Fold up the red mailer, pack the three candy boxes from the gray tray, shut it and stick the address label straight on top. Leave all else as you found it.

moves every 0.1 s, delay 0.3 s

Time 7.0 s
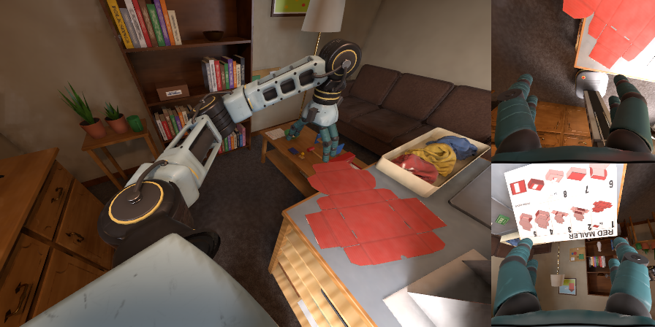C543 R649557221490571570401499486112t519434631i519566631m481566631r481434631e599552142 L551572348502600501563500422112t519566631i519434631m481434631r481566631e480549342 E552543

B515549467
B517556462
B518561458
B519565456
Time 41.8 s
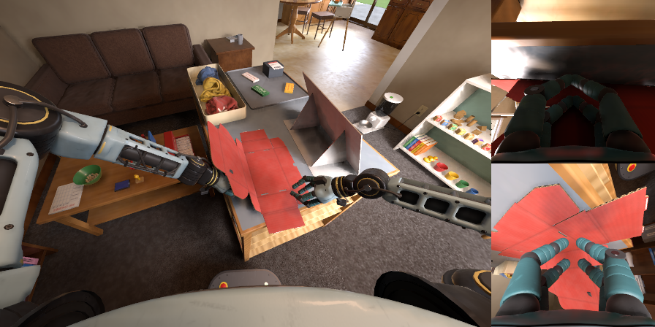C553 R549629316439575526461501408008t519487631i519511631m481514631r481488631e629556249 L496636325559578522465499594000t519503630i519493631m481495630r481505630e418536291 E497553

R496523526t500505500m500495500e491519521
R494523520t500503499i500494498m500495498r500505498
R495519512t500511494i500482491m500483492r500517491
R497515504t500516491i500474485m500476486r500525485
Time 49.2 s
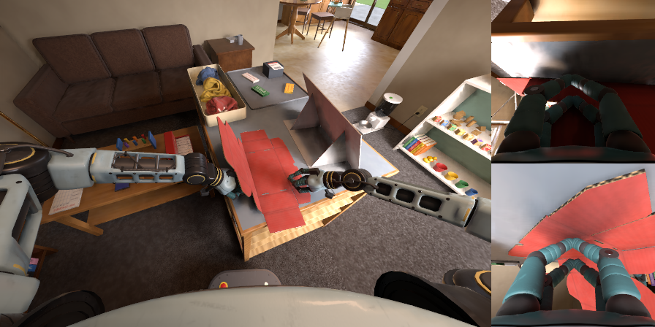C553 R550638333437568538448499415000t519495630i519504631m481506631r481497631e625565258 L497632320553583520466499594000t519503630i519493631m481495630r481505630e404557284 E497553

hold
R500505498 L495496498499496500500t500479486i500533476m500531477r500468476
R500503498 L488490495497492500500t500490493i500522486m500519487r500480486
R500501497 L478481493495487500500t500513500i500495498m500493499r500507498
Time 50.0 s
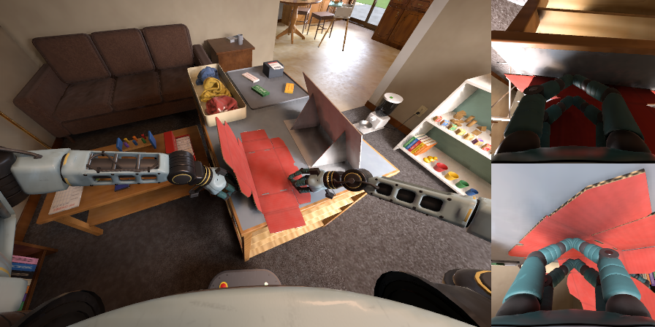C553 R550638332437568538448499415000t519495630i519504631m481506631r481497631e625565257 L489627318551584522457503590000t519509629i519493629m481493629r481508629e397553278 E497553

R501493496 L471472491490478499500t500504500
R501494497 L474473493490478500500
R502494496 L477473495490478500500
R502494496 L482473497491478500500
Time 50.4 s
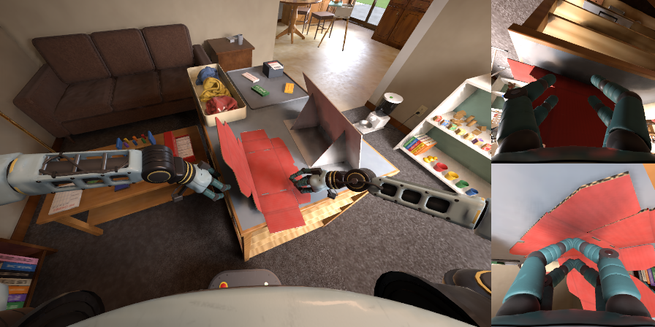C553 R551635331437568538448499415000t519495630i519504631m481506631r481497631e626563256 L478617314546585525437511576050t519534631i519467631m481467631r481533631e388549269 E497553

R502495495 L486473499490478500500
R502496495 L491474501490478500500
R502496495 L494475504490478500500e502485503
R501496495 L496475505491478500500
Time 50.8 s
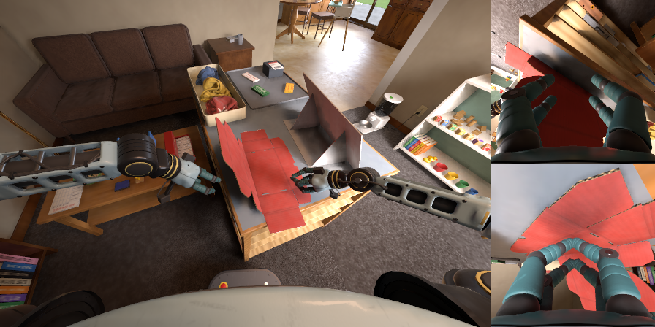C553 R552633330437568538448499415000t519495630i519504631m481506631r481497631e627562254 L471607313540588527420519556052t519534631i519466631m481466631r481534631e384546261 E497553

R501496495 L496475505491478500500
R501496494 L497476505491478499500
R501496494 L497477505491478499500
R501496494 L497477504491479499500
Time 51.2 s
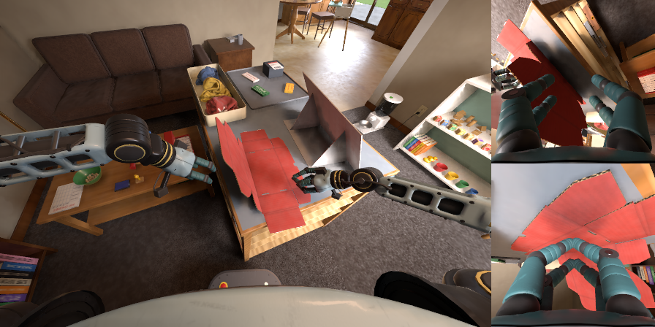C553 R552632329437568538448499415000t519495630i519504631m481506631r481497631e627560253 L469598314533591526408524532052t519534631i519466631m481466631r481534631e384542261 E497553

R500496494 L497478504491479500500
R501497493 L497478504491478500500
R500497492 L497479505491478500500e509484508
R500497491 L497479505491478500500
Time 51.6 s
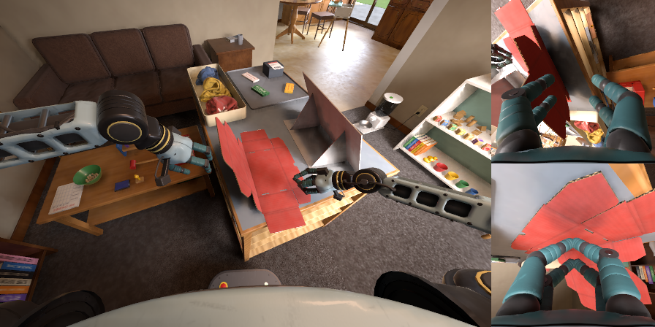C553 R553630327437568538448499415000t519495630i519504631m481506631r481497631e628558251 L468590316528593524404527505052t519534631i519466631m481466631r481534631e386538263 E497553

R499497491 L497479504491478500500
R499497491 L497480504491478500500
R499497491 L497480504491478499500
R499497491 L498481504491479499500
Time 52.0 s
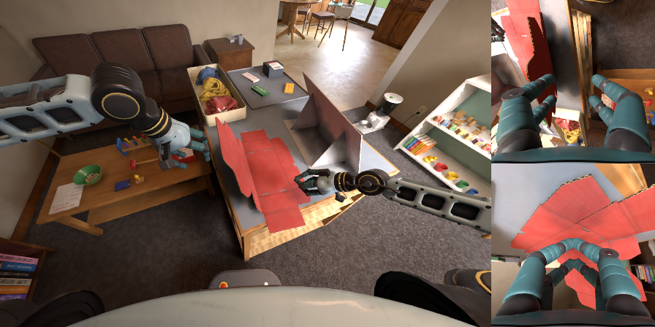C553 R553629325438568538448500415000t519495630i519504631m481506631r481497631e629557250 L467583317522595520406526478052t519534631i519466631m481466631r481534631e388533266 E497553

R499498491 L498482504492479500500
R500498492 L499485503493482500500
R500499493 L499489502495486500500
L499493501497491500500
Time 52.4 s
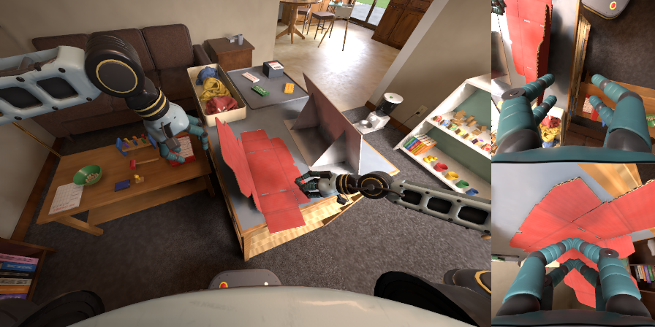C553 R553627322437568538448499415000t519495630i519504631m481506631r481497631e629555248 L467576319519597515415524453052t519534631i519466631m481466631r481534631e391530268 E497553

hold
hold
hold
hold
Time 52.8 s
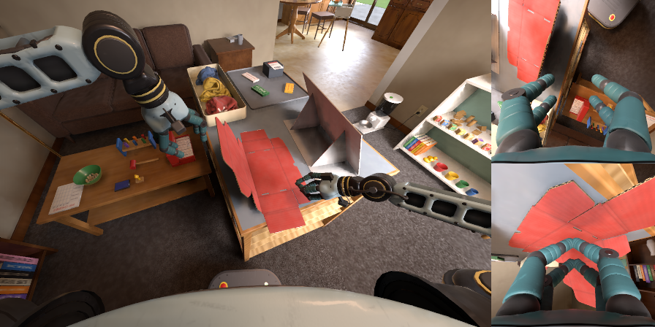C553 R553627320437568538448499415000t519495630i519504631m481506631r481497631e629554246 L466572320516598512424520439052t519534631i519466631m481466631r481534631e394527270 E497553

hold
R499500499 L499501498
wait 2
L499501498
R499501499 Le501496499
hold
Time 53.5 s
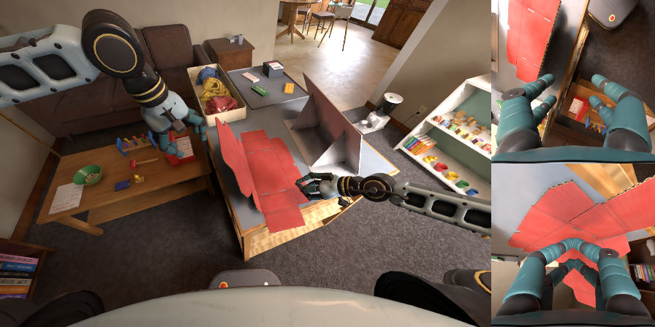C553 R553627320437568538448499415000t519495630i519504631m481506631r481497631e629554246 L466572320516598512424520438052t519534631i519466631m481466631r481534631e394527270 E497553

L499501499
B500500499
B499504492
B497511478
R499500499 B495520462
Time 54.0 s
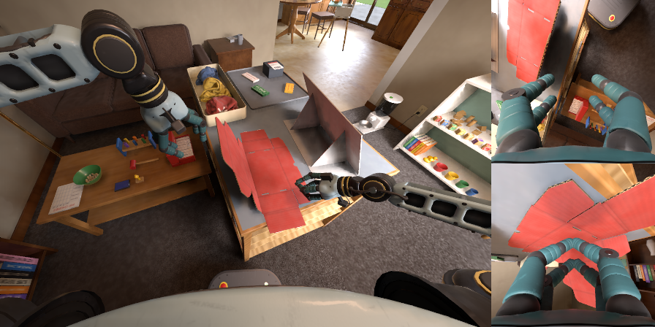C553 R553627320437568538448499415000t519495630i519504631m481506631r481497631e629554246 L466572320516598512424520438052t519534631i519466631m481466631r481534631e394526270 E497553

B494527448
B493532437
B492536429
B492538426
